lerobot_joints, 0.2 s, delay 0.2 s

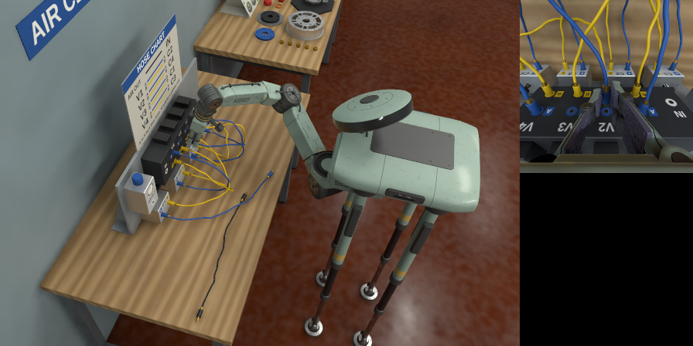R joints 50 116 -64 92 105 -101 50, 747 27 235, 31 0 -95, -1 100 0, 15. Torso joints 578. Base. Camera 216 1169 1528, 15 -63 -76, -96 -28 4
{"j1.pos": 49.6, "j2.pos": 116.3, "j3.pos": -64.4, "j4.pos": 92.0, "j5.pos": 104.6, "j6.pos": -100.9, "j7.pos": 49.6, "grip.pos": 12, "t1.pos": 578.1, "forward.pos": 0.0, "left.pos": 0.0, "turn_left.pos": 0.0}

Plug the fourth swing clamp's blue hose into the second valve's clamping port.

{"j1.pos": 47.9, "j2.pos": 115.9, "j3.pos": -65.5, "j4.pos": 89.2, "j5.pos": 103.4, "j6.pos": -100.5, "j7.pos": 48.1, "grip.pos": 0, "t1.pos": 578.2, "forward.pos": 0.0, "left.pos": 0.0, "turn_left.pos": 0.0}
